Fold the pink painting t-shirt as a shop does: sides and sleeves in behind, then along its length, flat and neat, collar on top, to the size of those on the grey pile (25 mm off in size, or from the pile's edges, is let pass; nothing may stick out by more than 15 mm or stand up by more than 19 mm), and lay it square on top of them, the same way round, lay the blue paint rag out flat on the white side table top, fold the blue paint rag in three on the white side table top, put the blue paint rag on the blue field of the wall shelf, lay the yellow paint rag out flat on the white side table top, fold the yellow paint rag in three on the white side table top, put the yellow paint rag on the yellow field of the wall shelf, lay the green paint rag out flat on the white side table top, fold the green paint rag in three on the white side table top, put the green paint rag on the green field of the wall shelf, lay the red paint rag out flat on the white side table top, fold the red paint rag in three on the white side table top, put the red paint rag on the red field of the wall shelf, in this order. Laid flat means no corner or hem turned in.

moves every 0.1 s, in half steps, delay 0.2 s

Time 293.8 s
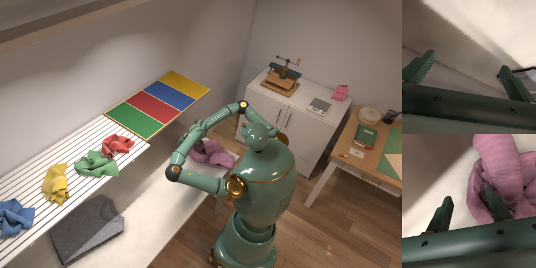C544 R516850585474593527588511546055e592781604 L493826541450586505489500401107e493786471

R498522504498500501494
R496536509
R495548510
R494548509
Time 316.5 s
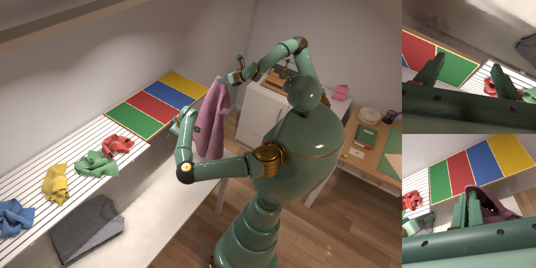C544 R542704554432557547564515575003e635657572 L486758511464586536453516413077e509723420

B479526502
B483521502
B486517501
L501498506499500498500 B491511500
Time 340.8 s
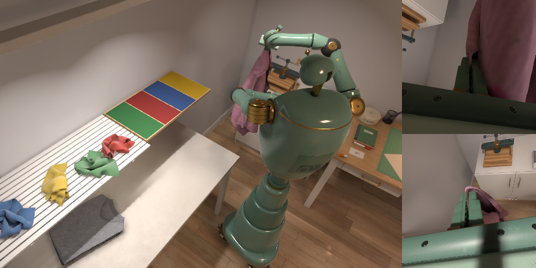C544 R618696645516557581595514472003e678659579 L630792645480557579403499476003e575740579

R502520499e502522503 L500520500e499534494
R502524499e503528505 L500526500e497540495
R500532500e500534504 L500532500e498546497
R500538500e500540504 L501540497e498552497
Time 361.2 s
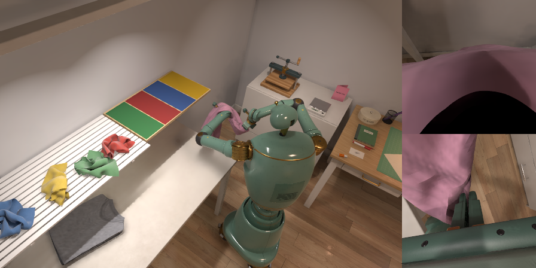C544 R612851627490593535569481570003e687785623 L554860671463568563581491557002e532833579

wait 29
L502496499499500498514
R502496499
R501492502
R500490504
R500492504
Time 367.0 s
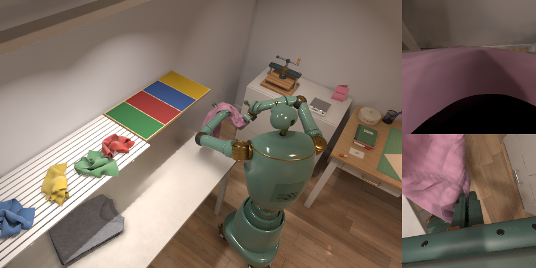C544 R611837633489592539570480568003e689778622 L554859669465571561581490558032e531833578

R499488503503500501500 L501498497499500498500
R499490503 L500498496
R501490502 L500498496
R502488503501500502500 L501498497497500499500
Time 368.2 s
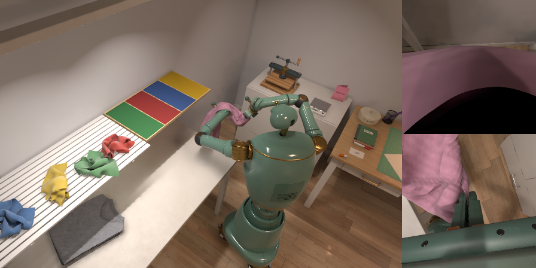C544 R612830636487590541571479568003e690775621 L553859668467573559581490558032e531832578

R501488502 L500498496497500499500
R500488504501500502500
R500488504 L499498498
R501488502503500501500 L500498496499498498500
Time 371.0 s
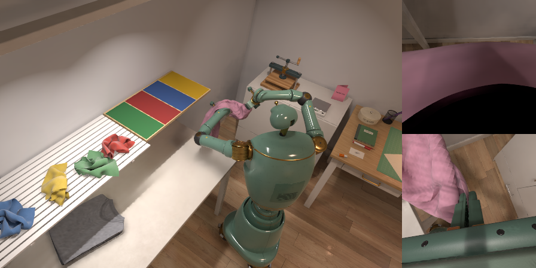C544 R612813643484586548572477565003e693768618 L552859665469578554580490559032e530831577

R502488503 L500498496
R502488503503500501500 L501498497499500498500
R502488503 L501498497
R500488504 L501498497499500498500
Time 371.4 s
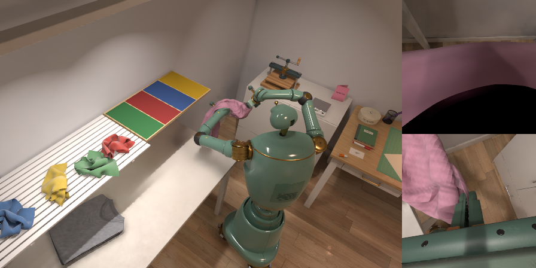C544 R612811644483585549572477565003e693767618 L552859665470579553580490560032e529831577

R500488504501502502500 L500498496
R502488503 L498498497499500498500
R502488503503500501500
R502488503503500501500 L500498496499500498500
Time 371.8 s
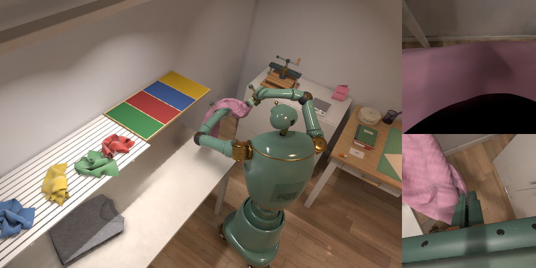C544 R612809645483585550573477565003e693767618 L552859664470579553580490560032e529831577

R502488503
R501488502e501504502 L500498496497500499500
R501488502503500501500 L500498496
R502488503 L498498497499500498500
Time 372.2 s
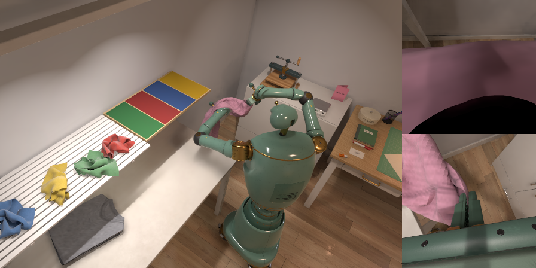C544 R612806647482584551573476564003e694767617 L552859664471580552579490560032e529831576

R502486503 L498496497
R502488503501500502500 L500496496499502498500
R502488503 L500498496498502497500
R502488503503502501500 L500498496
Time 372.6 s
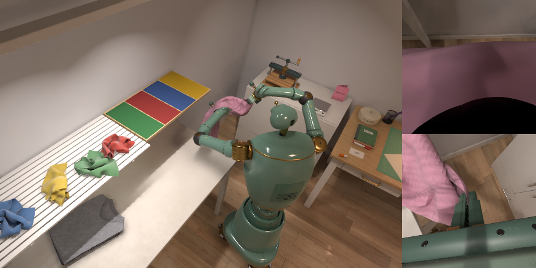C544 R612804647482584552573476564003e694766617 L551859663471581551579491560032e529830576

R502488503 L497498495499500498500
R502488503503500501500 L497498495
R502488503 L499498494499500498500
R503488505 L500500493498500497500
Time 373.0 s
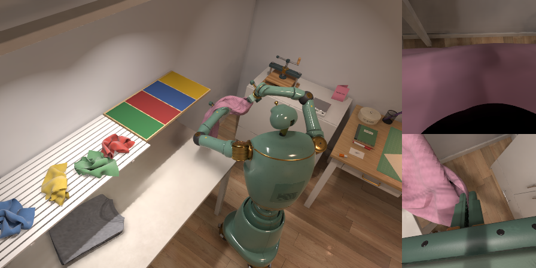C544 R612802648482583553574476563003e694766617 L551858662472581551580491560032e528830576

R505488504503502501500 L497500492
R505488504 L497500492
R505488504503500501500 L497498492498500497500
R503488505 L497498492
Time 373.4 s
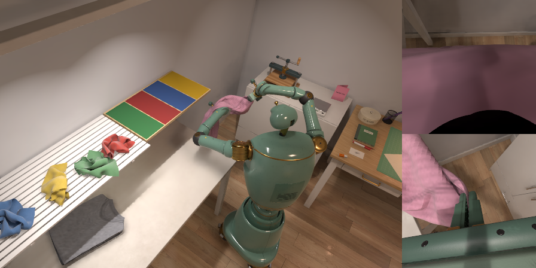C544 R613800650481582554574475563003e694765617 L551858661472582550579491560032e528830575

R504488507503500501500 L497498492
R505486504 L497500492498500497500
R505486504 L496500490
R505486504503502501500 L496500490
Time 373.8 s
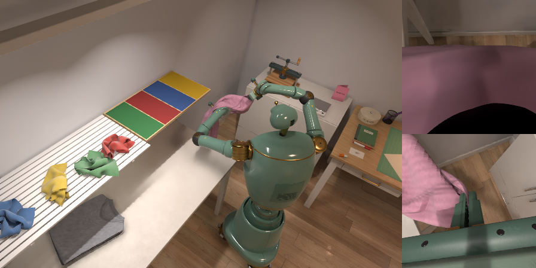C544 R613798651480581555574475563003e695765617 L550858660472583549579491560032e527830575

R506488506 L496500490
R506488506503500501500 L497500492498500497500
R506486506503500501500 L496500490
R506486506503502501500 L496500490
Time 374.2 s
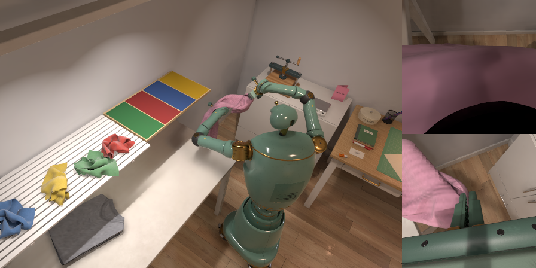C544 R613796652480580556574475562003e695764616 L550858658472583548579492561032e526829574

R504486507503502501500 L495500489499502494500
R505488508 L497502488
R507488507504502500500 L495502489
R507486507 L495502489500500496500
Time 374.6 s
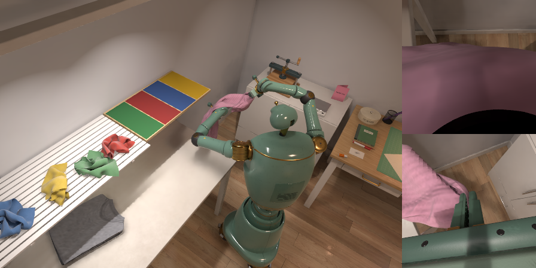C544 R614793654479580557574475562003e695764616 L549858656473584547579492560032e525829572

R507486507 L495500489499500494500
R507486507503500501500 L495502489
R508486509 L495502489
R510486508504502500500 L495502489499500494500
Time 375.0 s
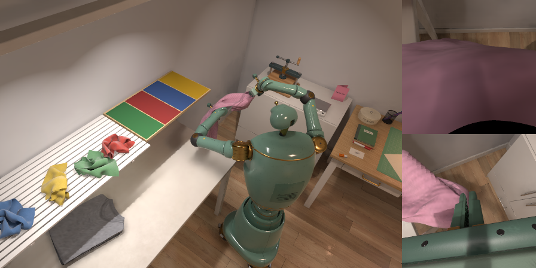C544 R614792655479579558574474562003e695764616 L548858654473585546579492561032e524828571

R510484508 L495502489
R510484508504502500500 L494502490
R508484509 L493502488500502493500
R509484511506502501500 L494504487
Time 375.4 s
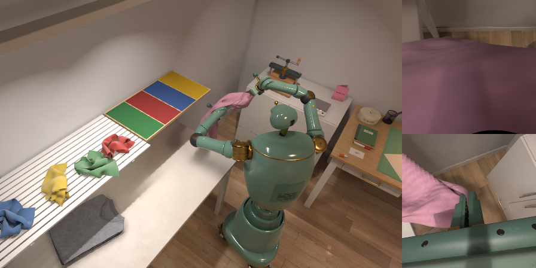C544 R615790657479578559574474562003e696764616 L548857652473585545579493561032e523828570

R502500496500500500500 L501500502500500500500
R505504492499502498500
L501502502
R504494500
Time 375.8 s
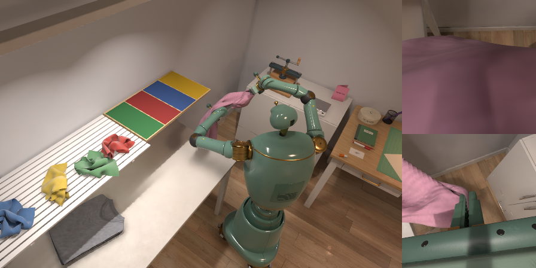C544 R614790657478578558573474563003e696764616 L548857652470585543579497561032e523827571

hold
hold
hold
hold
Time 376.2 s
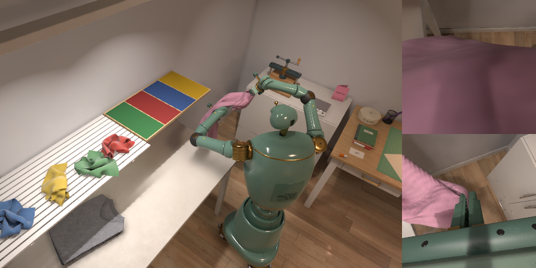C544 R614790657478578558573474563003e696764616 L548857652470585544579496561032e523827571

hold
hold
hold
hold
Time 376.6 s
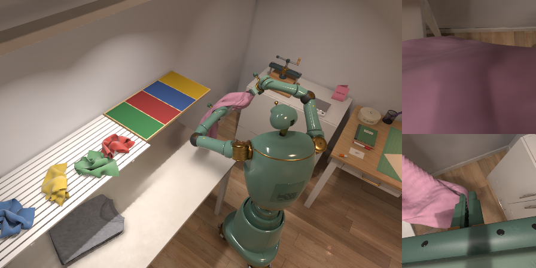C544 R614790657478578558574474562003e696764616 L548857652470585544579496561032e523827571

hold
hold
hold
hold
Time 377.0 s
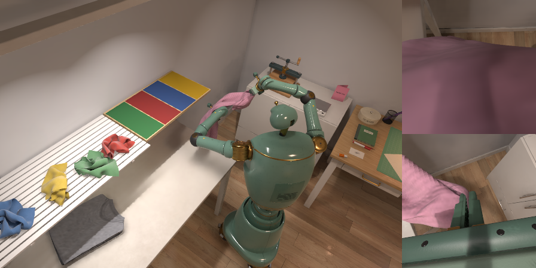C544 R614790657478578558574474562003e696764616 L548857652470585544579496561032e523827571

hold
hold
hold
hold
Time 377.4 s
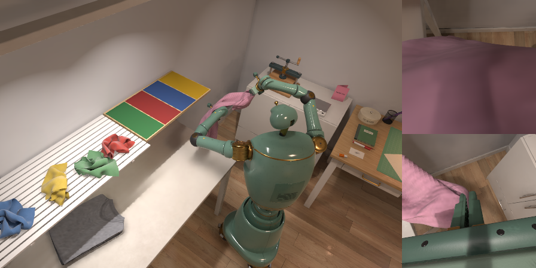C544 R614790657478578558574474562003e696764616 L548857652470585544579496561032e523827571

hold
R506494501503504501500 L503502501501506497497
R502492503504504500500 L508500502501512502493
R499492506504502500500 L513500502499520506500
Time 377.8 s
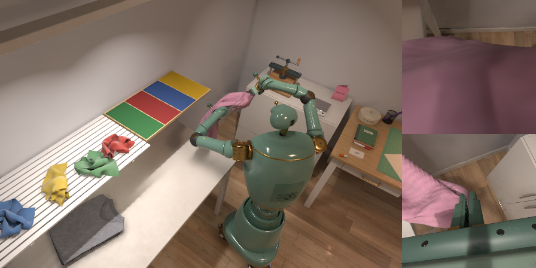C544 R614790657478578559574474562003e696764616 L548857652470585544579496561032e523827571

R496492505504502500500 L515500502496528509497
R493492504 L519500504496530512500
R492490503504502502500 L524500504497532514495
R490490504506502501500 L524500504497532514500
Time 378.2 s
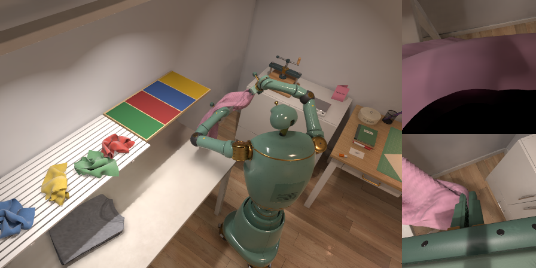C544 R613789658479577561574472561003e694764616 L551857653470584546589506545022e524828572

R490492504 L523500502497530514496
R491492501503500501500 L523498502497530514500
R492492503504502502500 L523498502495530515497
R492492503 L524498504495530515500
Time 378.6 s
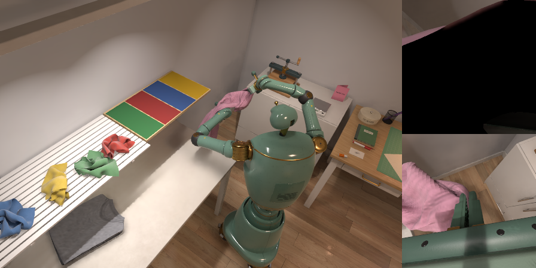C544 R611788659479575562575471560003e692763615 L555857654472582550595517526014e525828573

R489494502503500501500 L524500504496530517500
R489494502 L523500502496528519500
R491494501 L521498503496526519500
R491492501 L521498503496528519500
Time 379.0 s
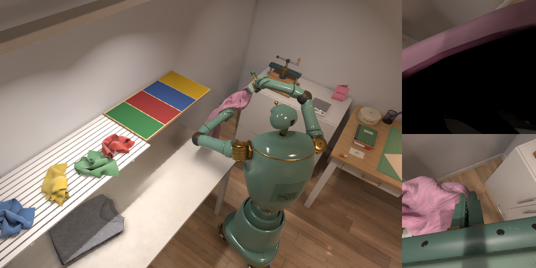C544 R609787660479574564575471559003e690763615 L560857655473580553595530503011e526829574

R491492501 L518498503496528519500
R489492502 L518498503496528519500
R491494501 L521498503494526518500
R491494501 L521498503494526520500
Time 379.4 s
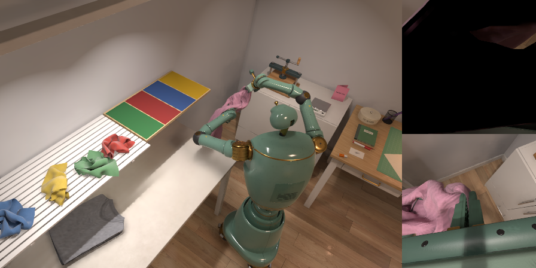C544 R606785661479574564575471559003e687763614 L565857656473578557587545480011e528829576

R492494503 L521498503496526519500
R490492504 L521500503496528519500
R490492504 L520498502496528519500
R491494501 L520498502496526519500
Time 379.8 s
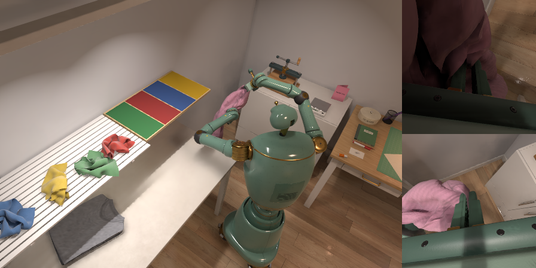C544 R605784661479574564575471559003e685763613 L569857657473576559576555464011e530829578

R494494499 L520498502494526520500
R496494500 L521498503495526522500
R496496500 L524498504497526521500
R496496500 L523498502497526521500
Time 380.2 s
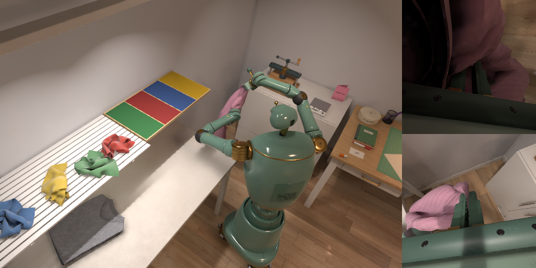C544 R603783662479574564575471559003e682763613 L573857658473575561557563448011e531829580

R496496500 L521498503495526522500
R496496500 L521498503495526522500
R497496499 L519498504496524519500
R499496498 L513498502497514511500
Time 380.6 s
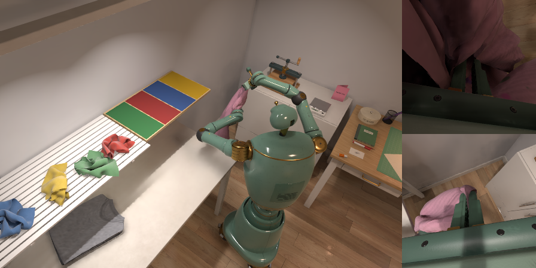C544 R602783662479574564575471559003e681763612 L578857659474572564534569436010e533828583

hold
hold
hold
hold
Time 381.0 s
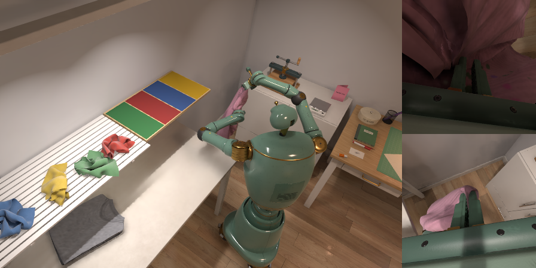C544 R601782663479574564576471559003e680763612 L580857659474572565523570432010e535828584

hold
hold
hold
hold
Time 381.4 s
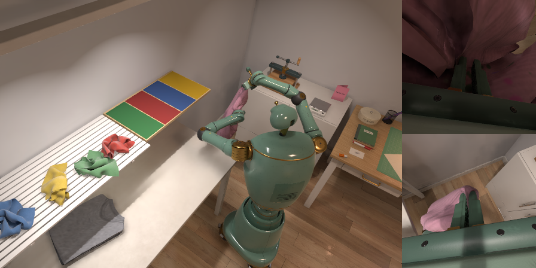C544 R601782663479574564576471559003e680763612 L580857659474572565524570432010e535828584

hold
hold
hold
hold
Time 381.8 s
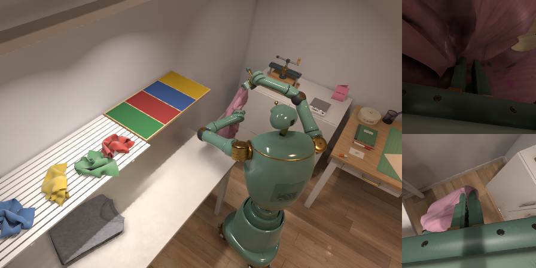C544 R601782663479574564576471559003e680763612 L580857659474572565524570432010e535828584

R495494496 L506502499498512513500
R491492494498498501500 L513504499496524524500
R492494495 L517504501494526525500
R496496498 L519502504493526523500
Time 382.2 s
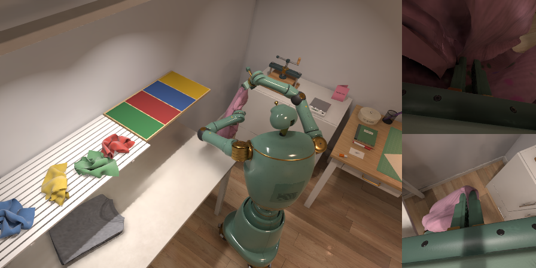C544 R601782662479574564575471559003e679763612 L581858659473571566515570430011e535828584

L519500504496526524500
L518498503496524524500
L517498501496524524500
L518498503496524524500
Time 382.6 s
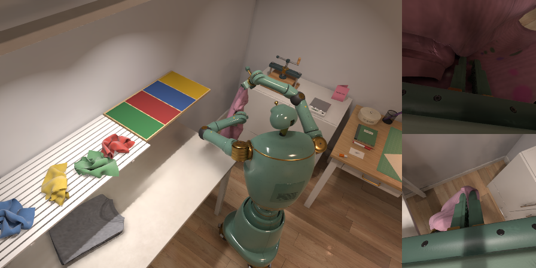C544 R600782662478574563575472560003e678763611 L585858660474568568488568427011e537827586

L518498503495524522500
L518498503495524522500
L518498503496524524500
L518500503496524524500
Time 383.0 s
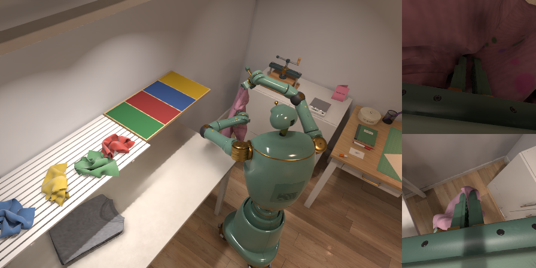C544 R600781662478574563575472560003e678763611 L588858661474567570463560429011e539825588

L515500502496524524500
L514498503496524524500e503484508
L510498501498524523500
L506498499496522524500
